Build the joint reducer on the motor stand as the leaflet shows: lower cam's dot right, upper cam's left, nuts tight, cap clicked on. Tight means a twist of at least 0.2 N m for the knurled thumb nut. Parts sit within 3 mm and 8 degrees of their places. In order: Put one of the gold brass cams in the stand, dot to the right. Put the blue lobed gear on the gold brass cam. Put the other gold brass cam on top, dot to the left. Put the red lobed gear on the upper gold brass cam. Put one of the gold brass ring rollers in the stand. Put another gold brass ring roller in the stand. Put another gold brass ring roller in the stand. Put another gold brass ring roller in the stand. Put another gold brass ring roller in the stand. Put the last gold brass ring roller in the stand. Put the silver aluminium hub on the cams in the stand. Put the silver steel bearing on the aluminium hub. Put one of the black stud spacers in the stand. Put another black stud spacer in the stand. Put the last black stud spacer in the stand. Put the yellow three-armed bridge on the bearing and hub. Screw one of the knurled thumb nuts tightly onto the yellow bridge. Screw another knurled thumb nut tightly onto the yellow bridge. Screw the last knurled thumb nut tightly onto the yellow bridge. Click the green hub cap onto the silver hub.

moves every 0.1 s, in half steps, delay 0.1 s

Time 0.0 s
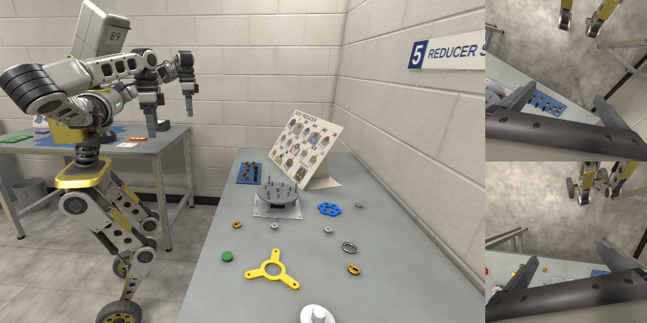C523 R425553437500600500473500596110e391513375 L440550507500600500473500596110e403510567

hold
L500500516500498500500
L498500540500496500500
L497500574500494500500
L497500602500492500500
L497500618500490500500
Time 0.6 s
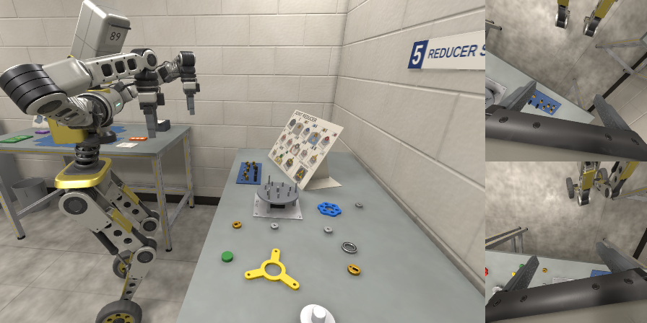C523 R425553437500600500473500596110e391513375 L440550521500600500469500595110e399511579

L498500622500488500500
L496500622500488500500
L496500622502488502500e443498567
L498498624502488502500e439490559
L498498622500488500500e443500553
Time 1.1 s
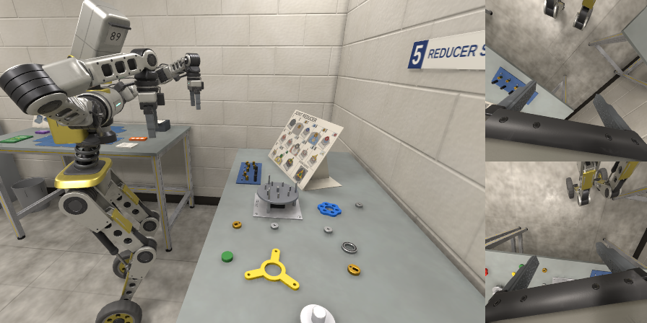C523 R425552437500600500473500596110e391513375 L438550558500600500457500590110e384513599

L496500622500488500500
L496500624500488500500
L498500624502488500500
L498500622502488500500
L497500620502490500500
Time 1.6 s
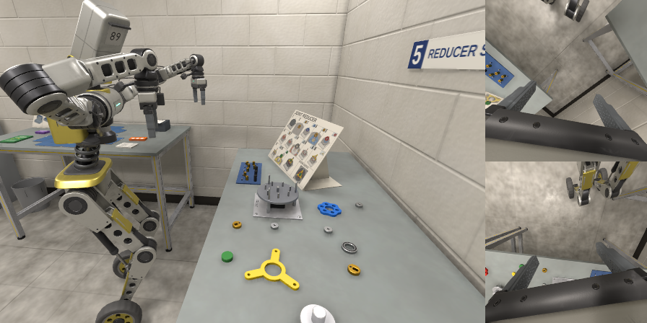C523 R425553437500600500473500596110e391513375 L437550589500600500449500586110e372517610

L497500616500490500500e476504514
L497500596500490500500
L497500568502494500500
L498500538502496500500
L500500514
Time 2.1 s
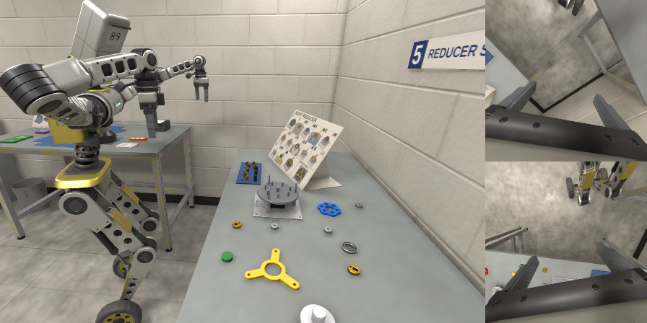C523 R425553437500600500473500596110e391513375 L436550611500600499442500582110e368518613

hold
hold
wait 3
R500500498500504500500
R500502498502508500500
R502504496504512500500
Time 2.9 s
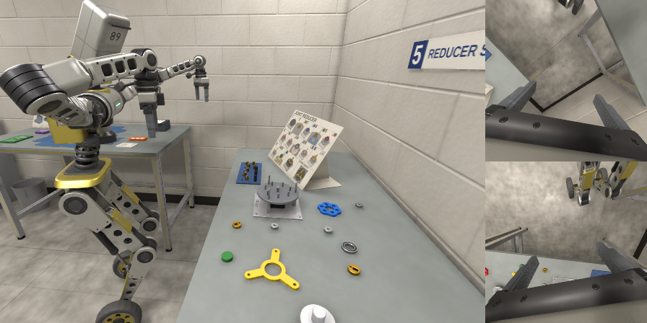C523 R425553437500600500475500597110e391514375 L436550611500600500442500582110e368518613

R502504494504518500500e492506496
R504504492504524502500
R504506492506528502500e490510494
R504508492506532502500e488516490
R504510494508536502500e490520490
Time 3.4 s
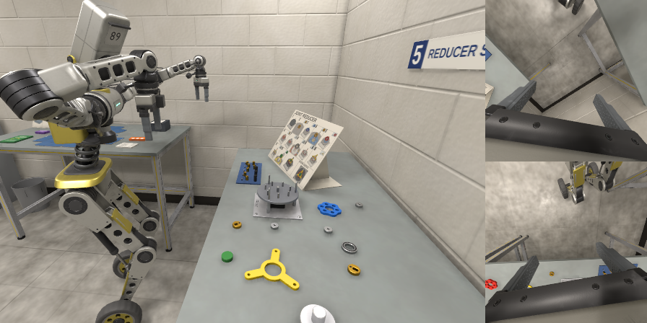C523 R426554435499600505496495600110e389517373 L436550611500600500442500582110e368518613

R504512494508538504500e492524490
R504512496510542504500e490526490
R504514498510544506500e492530490
R506516500510546508500e498532492 L500498500
R506518502512548510500e500534494
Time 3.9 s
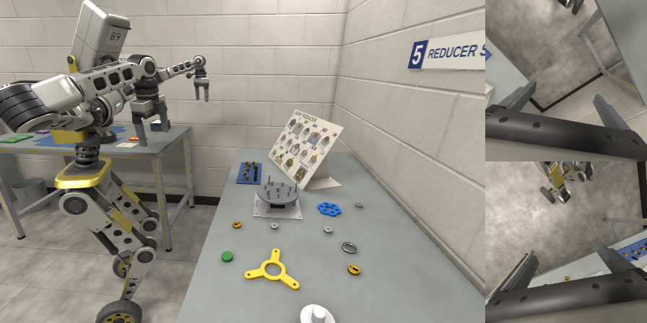C523 R427558434499599514535487593110e387525370 L436550611500600500442500582110e368518613

R506518508512548512500e502534494
R506520514510548512500e508536496
R508520518510548514500e514534500
R508518520510548516500e516532500
R508518524508548518500e522532504
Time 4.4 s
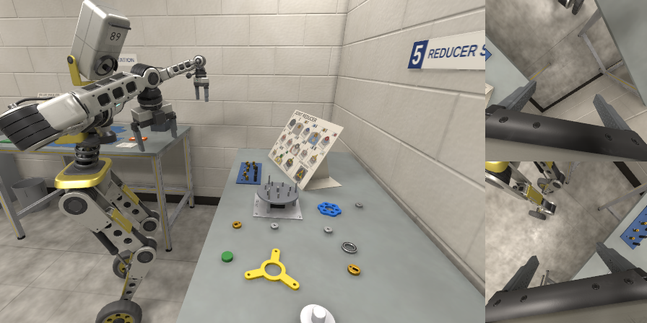C523 R429563437496596526574485566110e389534370 L436550611500600500442500582110e368518613

R508518530506546518500e528532508
R506518532504544520500e530524510 Le500500500
R506516534502544520500e530516512 Le500502500
R506512536498544518500e536510512
R506514536496542518500e538508516
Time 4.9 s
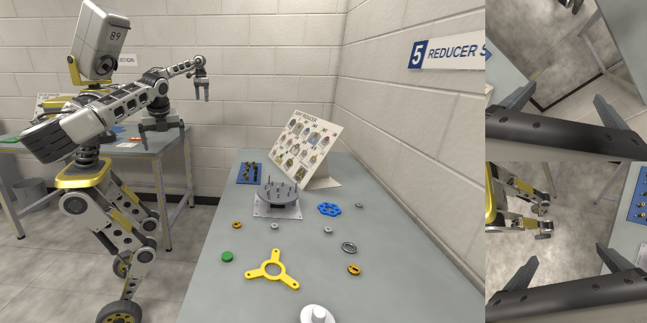C523 R431567446492594532596499528110e398541373 L436550611500600500442500582110e368518613

R506512534494540518500e536500518 Le500502500
R504510532492540516500e536494518
R504508530488540512500e534488520 Le500502500
R504510526486538512500e532482520 Le500504500
R504508522486538510500e528480520
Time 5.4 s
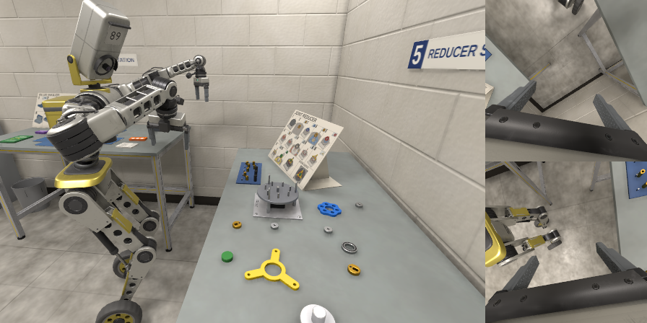C523 R433571455489596527598515486110e408538378 L436550611500600500442500582110e368519613

R506506518486538508500e526476520 Le500502500
R506506514484536506500e524470520
R508506510484536502500e520472518
R508504506484534500500e516470516
R506504502484534500500e512468514
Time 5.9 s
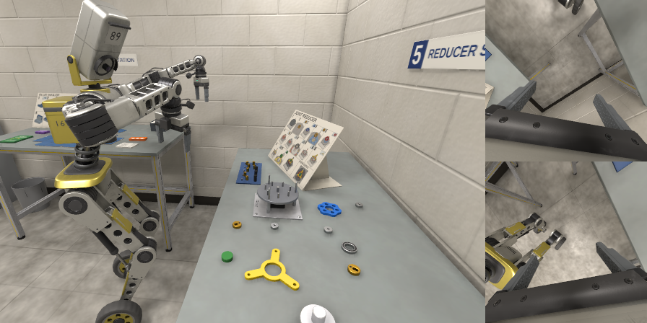C523 R435572458492598517588515454110e414531383 L436550611500600500442500582110e368519613

R508502498486532498500e508468514
R508502496486530498500e506470512 Le498496500
R508500496488528498500e506472512
R508500494490524496500e502474510
R508500494490520496500e502478508
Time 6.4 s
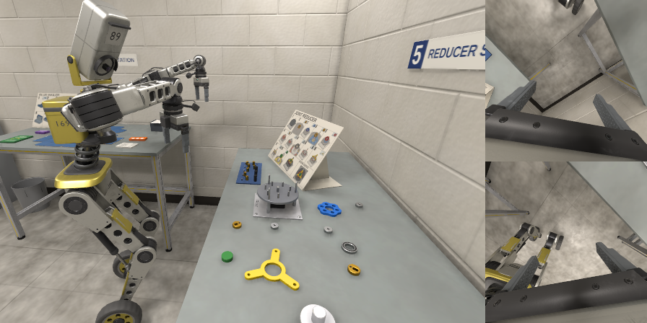C523 R437573457497600505569506428110e415523386 L436550611500600500442500582110e368519613

R508500494492518496500e502482508
R506500494494514498500e500486504
R504498496496510498500
R502498498498506498500
hold
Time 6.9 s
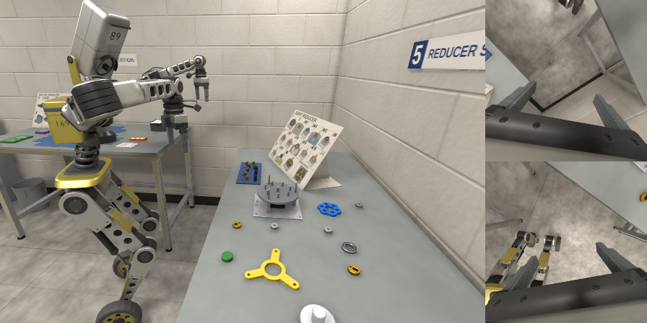C523 R438572456500600500561500420110e416520388 L436550611500600500442500582110e368518613

hold
B500500497
B500500486
B500500469
R500502496 L502500496 B500500455
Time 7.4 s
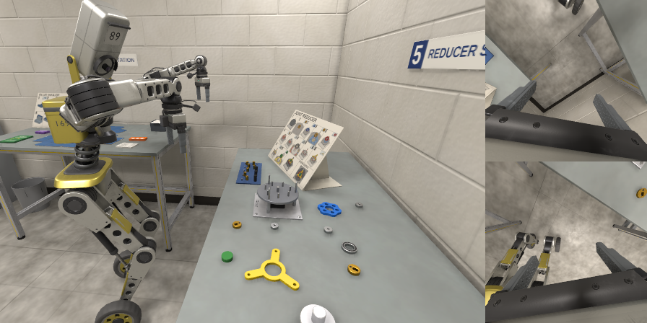C523 R436572450500600500555500417110e411520384 L444550605500600500448500585110e373519611

B500500453
L502500498 B500500463
L500500502 B500500481
B504500491
R500498504 L498500504 B512500488
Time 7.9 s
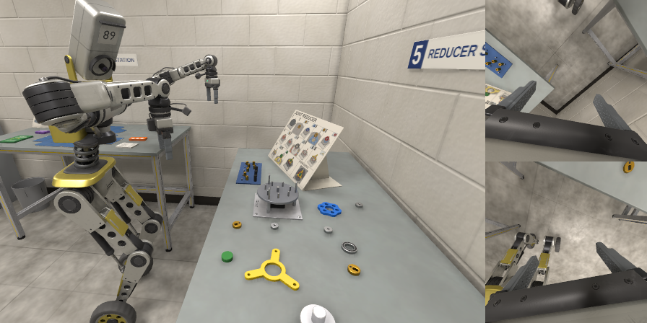C523 R432572441500600500547500412110e399520377 L455550595500600500456500590110e388518607

B523500476
R504502498 B533499463
L504502498 B542498453
L504500496 B550497444
B556497437
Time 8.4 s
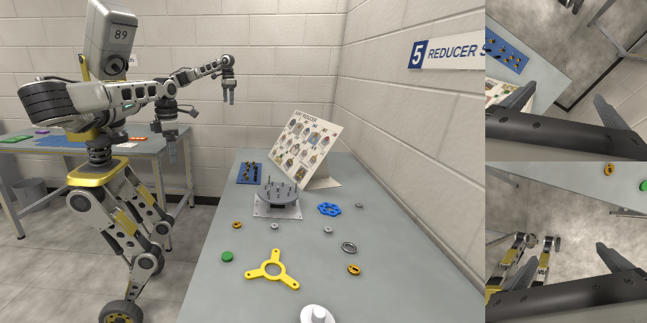C523 R444572427500600500531500405110e400520370 L493550574500600500472500596110e423518599

B561496431
B565496427
B567495424
B567495424
R498500498 L500500498 B566495425
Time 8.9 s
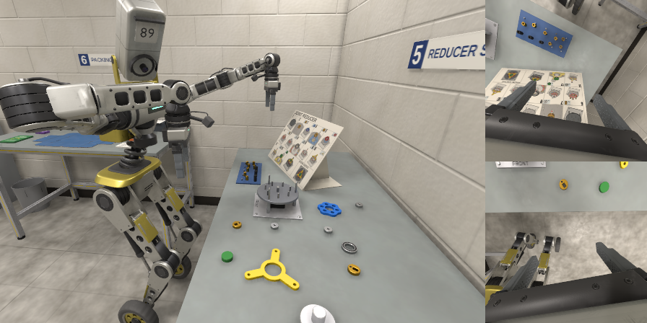C523 R457572403500600500506500400110e400520358 L542550533500600500497500600110e485518571

B563496428
B559496433
B553497440
L498498502 B546498448
R500500502 B537499458
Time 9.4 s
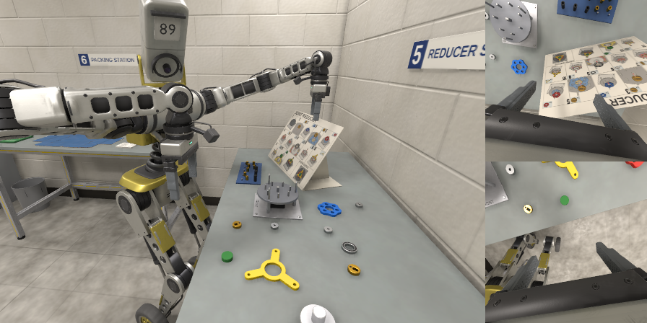C523 R463573375500600500480500402110e397520347 L579550479500600500523500597110e531518534

B528499468
L498498504 B518499479
B508500490
R500498502 L498500504
hold
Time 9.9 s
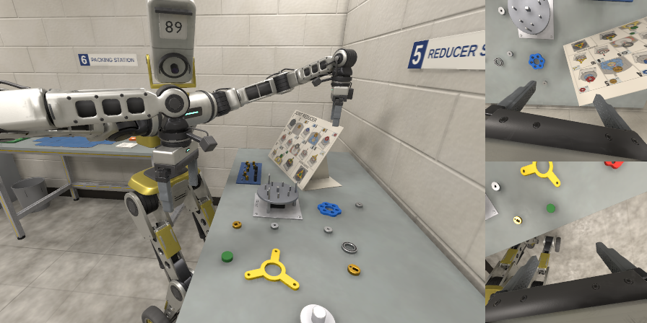C523 R464572369500600500475500403110e396520345 L584550467500600500528500596110e543518522

hold
L500500498
hold
hold
R512518516500490500460
R528538532500478500460
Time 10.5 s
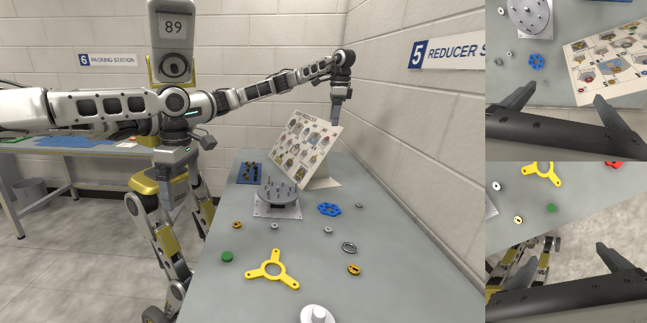C523 R464573370500600500476500403110e397520344 L584550468500600500528500596110e542519522

R545558549500464500460
R555572563500456500467
R559580571500452500500
R563582573500450500500e614514511
R563582573500450498500e616520523
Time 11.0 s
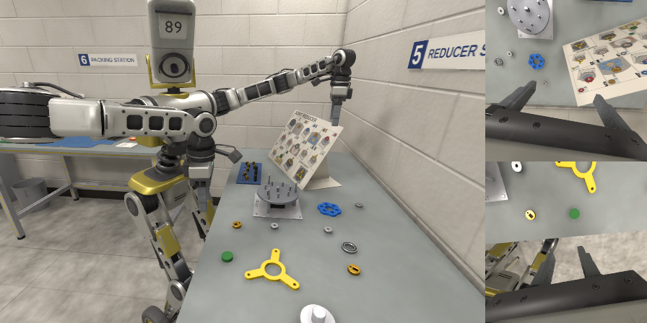C523 R479593388499600500518500402044e424522345 L584550468500600500528500596110e542519522

R563582573500450498500
R561580571500452498500
R557576565500456500500
R539564544500468500500
R520548522502482498500
